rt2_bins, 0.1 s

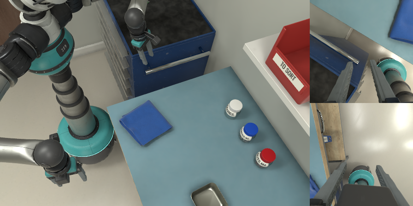R 360 -422 1088, 2 -2 -100, -81 -58 -1, 66. L 376 154 1074, 18 11 -98, -15 -98 -14, 38. Camera 673 -541 1962, -18 48 -86, 92 38 2

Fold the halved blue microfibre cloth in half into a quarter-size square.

0 128 128 128 128 128 128 44 127 144 130 125 133 139 117
